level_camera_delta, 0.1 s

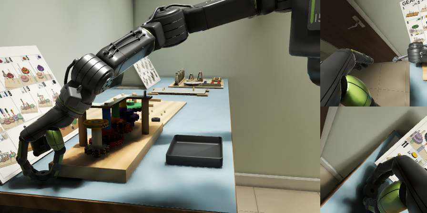R -235 265 626, 0 100 0, -100 0 -4, 22, tips 15 28 124, 24 65 125, 6 64 125, -10 43 56, -22 42 51. L 32 -164 588, 0 100 0, 93 0 36, 96, tips 15 12 123, 21 -106 124, 4 -106 125, -13 -107 122, -28 -104 102. Base. Camera 1108, 0 20 98, 100 0 0

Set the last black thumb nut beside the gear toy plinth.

R501509501501500500485t501515496i499492498m500492497r500500500l501499501 L500500500
